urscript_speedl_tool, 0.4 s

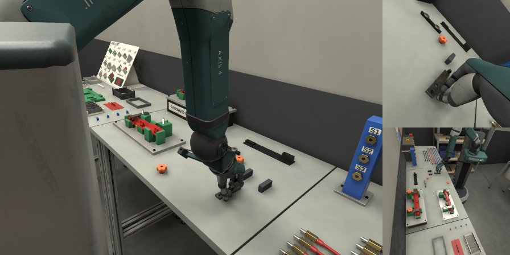R 115 441 531, 1 100 0, 71 -1 70, 0, tips 15 37 125, 16 57 126, 6 43 75. Base. Camera 445, 1 42 91, 100 -3 0

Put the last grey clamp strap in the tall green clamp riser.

speedl(in_tool([0.056, 0.018, -0.001, 0.00, 0.00, -0.10]), a=5)
rq_move(255)
set_thumb([0.000, 0.000, 0.000])
set_index([0.000, 0.000, 0.000])
set_middle([0.000, 0.000, 0.000])
set_base([0.000, 0.000, 0.000])
